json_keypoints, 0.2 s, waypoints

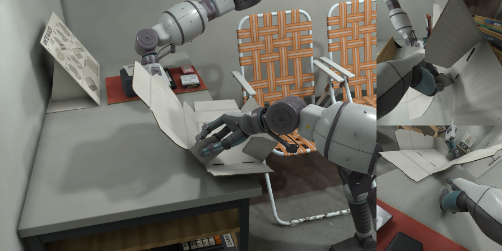R 780 -295 782, 0 5 -100, -3 100 5, 0, tips 36 102 108, 38 180 116, 7 50 80. L 735 118 860, 85 -1 -53, 0 100 -1, 0, tips 21 -49 153, 30 -64 155, 5 -68 154. Base. Camera 956 1006 1470, -17 -85 -50, -97 23 -6
{"right": {"points": [780.1, -300.7, 901.6, 780.1, -304.8, 781.3, 779.5, -284.8, 782.2], "thumb": [35.8, 102.2, 108.1], "index": [38.3, 180.1, 116.5], "middle": [7.4, 49.6, 80.2]}, "left": {"points": [633.1, 118.6, 923.9, 734.7, 127.9, 859.8, 734.6, 107.9, 860.0], "thumb": [20.8, -48.8, 153.0], "index": [30.3, -64.4, 154.6], "middle": [4.6, -67.8, 153.9]}, "base": [0.0, 0.0, 0.000]}

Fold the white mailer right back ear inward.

{"right": {"points": [743.3, -302.3, 901.6, 742.9, -306.4, 781.3, 744.0, -286.5, 782.2], "thumb": [35.5, 101.9, 108.0], "index": [38.3, 179.7, 117.0], "middle": [7.4, 49.6, 80.1]}, "left": {"points": [633.6, 118.8, 925.8, 734.5, 128.1, 860.6, 734.4, 108.1, 860.8], "thumb": [26.4, -84.4, 136.3], "index": [28.2, -38.9, 141.8], "middle": [6.5, -56.5, 148.4]}, "base": [0.4, 0.0, -0.001]}
